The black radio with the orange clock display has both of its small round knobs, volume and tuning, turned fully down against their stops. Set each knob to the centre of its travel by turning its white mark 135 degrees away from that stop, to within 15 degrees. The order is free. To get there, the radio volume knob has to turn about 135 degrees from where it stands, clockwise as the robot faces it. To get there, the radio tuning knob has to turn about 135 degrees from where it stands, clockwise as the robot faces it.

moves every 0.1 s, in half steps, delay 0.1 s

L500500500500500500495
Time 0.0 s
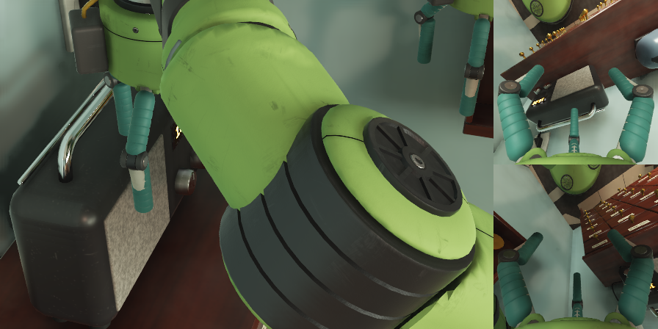C537 R555606427500600500471500404102e556583488 L484596380500600500472500404102e510559318

L507504507512494500500
L517512517530484499487
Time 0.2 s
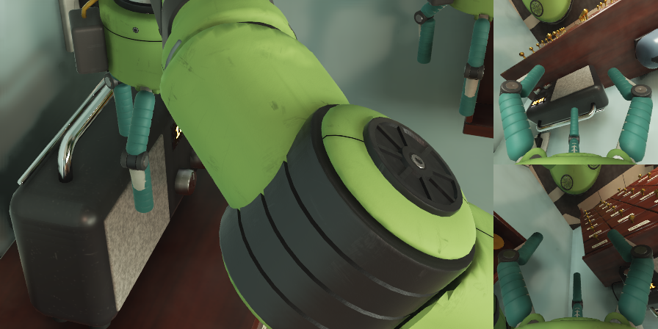C537 R555606427500600500471500404102e556583488 L484596380500600500472500404097e510559318

L529524530553472491500
L539530538574462480490
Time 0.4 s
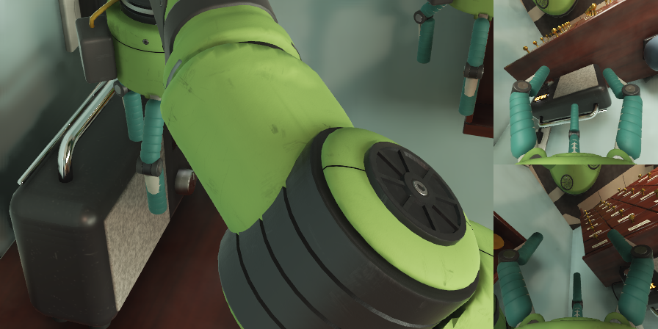C537 R555606427500600500471500404102e556583488 L486597383500599511477511403088e509560315

L542532544587458465500e504582376
L540530548592456456490
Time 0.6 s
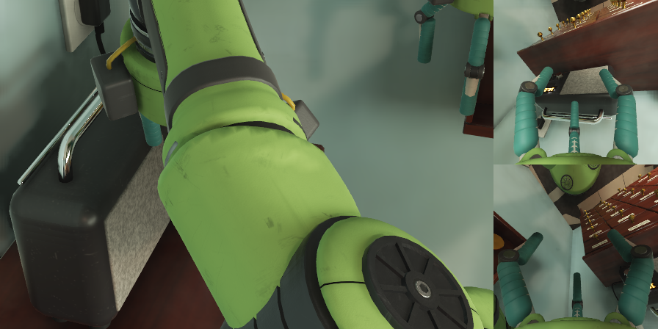C537 R555606427500600500471500404102e556584488 L489600386503594534490534407079e509564306

L535528551591458448500
L531524554586460445490
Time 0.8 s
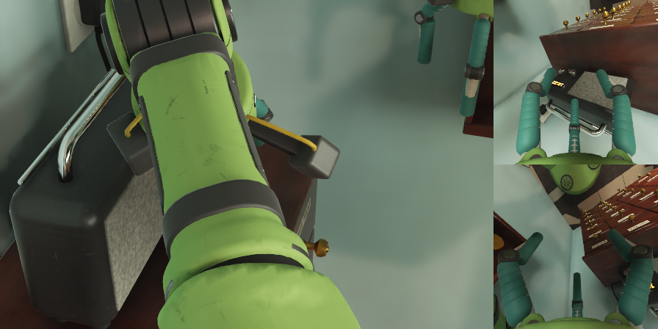C537 R555606427500600500471500404102e556584488 L493603391509579560509560420070e510573295

L523524555584460443500
L515522554580458444490
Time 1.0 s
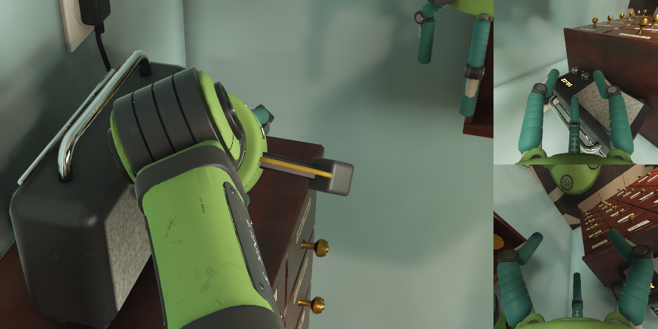C537 R555606427500600500471500404102e556584488 L496606396512559580529575441060e511582287

L508526549576456443500
L502528546570452444490
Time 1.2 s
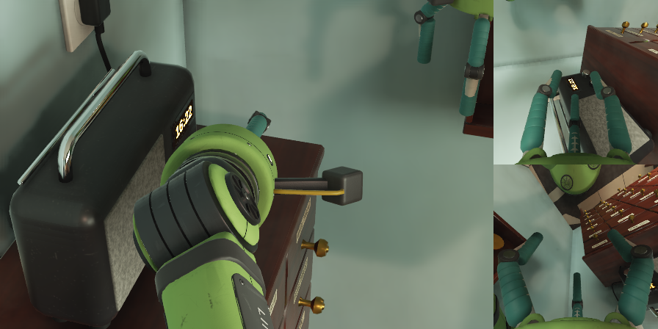C537 R555606427500600500471500404102e556584488 L497608401509535593549580465051e512591282

L497530541565450440500
L494530536561448439496e486584525
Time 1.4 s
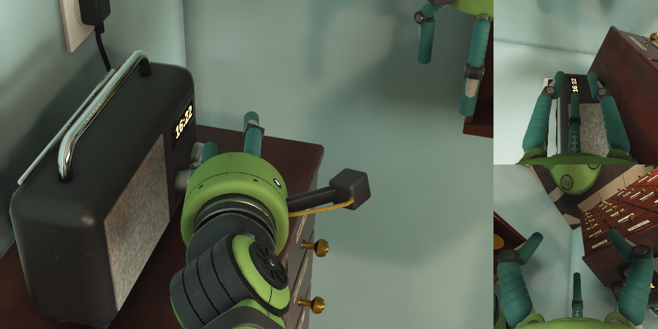C537 R555606427500600500471500404102e556584488 L497610405499514599566574490042e513599280

L493532530558450434500e482600537
L492534524557450428500
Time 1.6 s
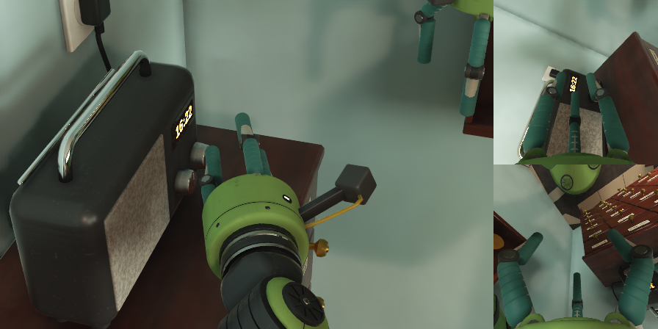C537 R555606427500600500471500404102e556583488 L497613408484497599579560515039e511605282

L495532519558454421500
L496526515559458419500
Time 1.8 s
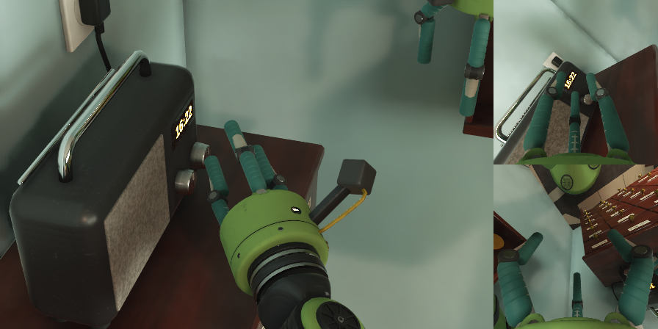C537 R555606427500600500471500404102e556583488 L496616410468485593586536536039e510615286

L496524513563460416500
L496522511565464414500e515620601
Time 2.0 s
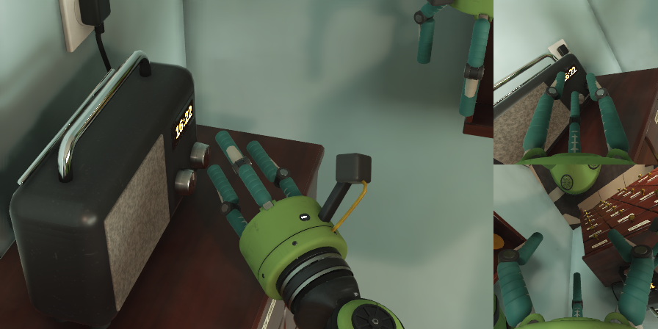C537 R555606427500600500471500404102e556583488 L496618411451479585586505551039e509626293

L495524509567466414500e528614607
L495524507569468415500e541606611
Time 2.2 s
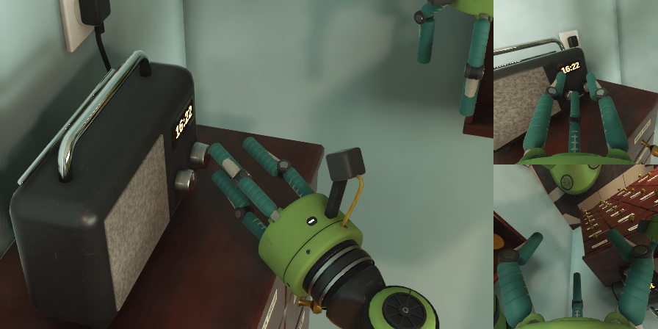C537 R555606427500600500471500404102e556583488 L495620412437478574577471557039e510637302

L495526505571466417500e554602615
L495526505571464417500
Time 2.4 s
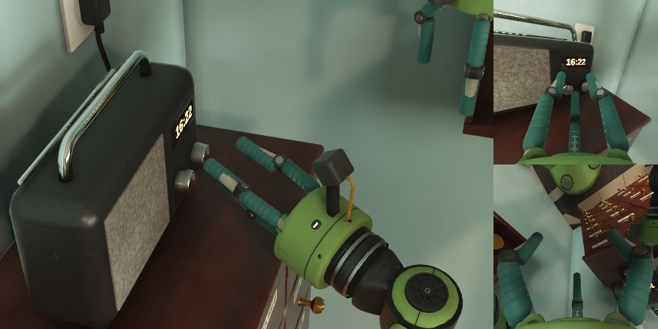C537 R555606427500600500471500404102e556583488 L495623413424482563559441554039e513647311

L495526505566464424500
L499524504560466431500
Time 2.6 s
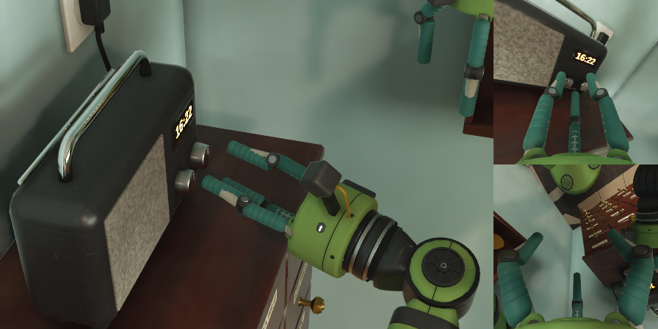C537 R555606427500600500471500404102e556583488 L494625413414491550535417544039e518656322

L498520502546472446500
L500514502534478460500
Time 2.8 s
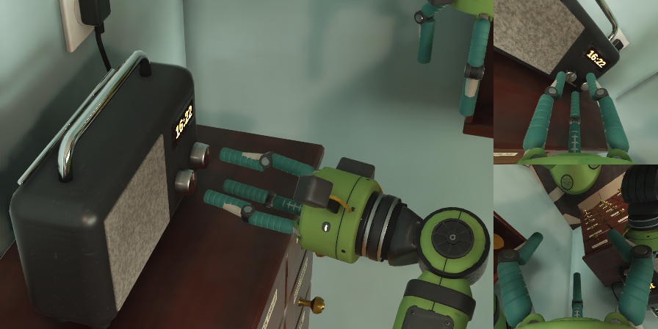C537 R555606427500600500471500404102e556583488 L494627414409501540512405530039e525662332

L500510500520486474500
L500504500510492488500
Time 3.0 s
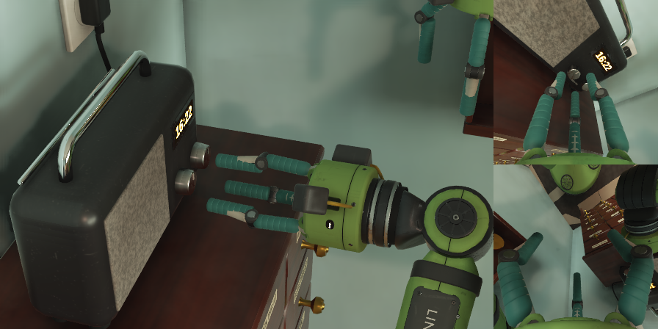C537 R555606427500600500471500404102e556583488 L494629414407508535499402521039e530664338

hold
hold
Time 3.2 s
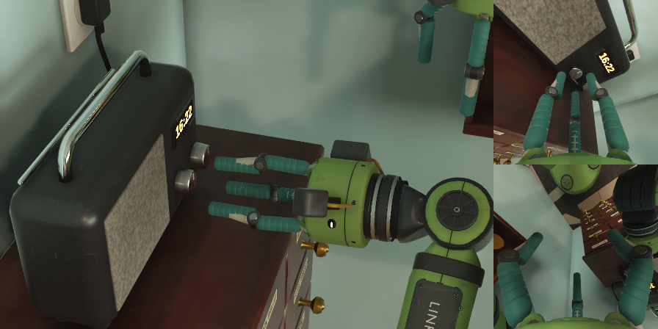C537 R555606427500600500471500404102e556583488 L494629414406511533495402518039e531665341

hold
L485502507
L469504511
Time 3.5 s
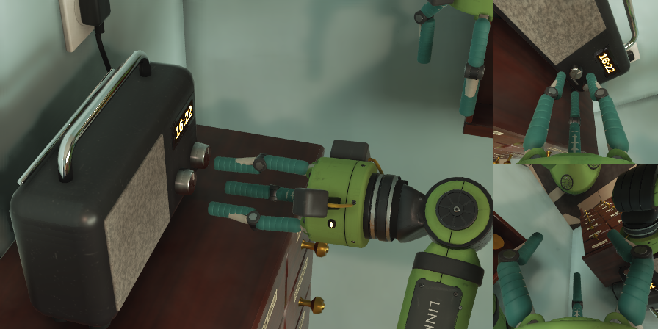C537 R555606427500600500471500404102e556583488 L494629414406510533495402518039e531665341

L460506513
L462504513
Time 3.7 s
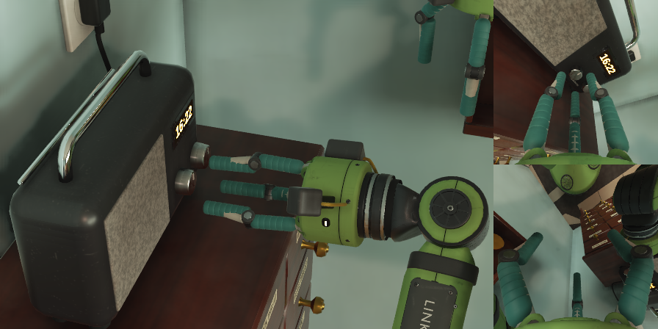C537 R555606427500600500471500404102e556584488 L492629415406510533496402518039e531664341

L469504511
L479502508
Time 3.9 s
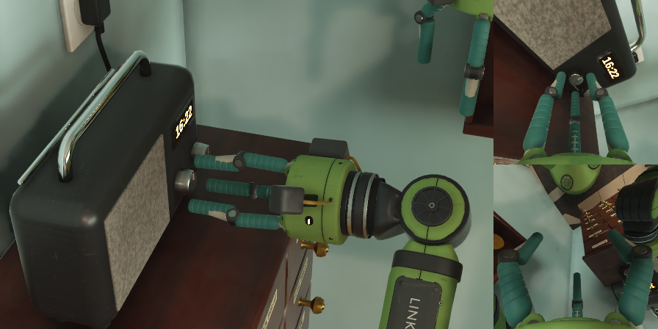C537 R555606427500600500471500404102e556584488 L488630416406510533495402518039e530664341

L488502504
L494500501
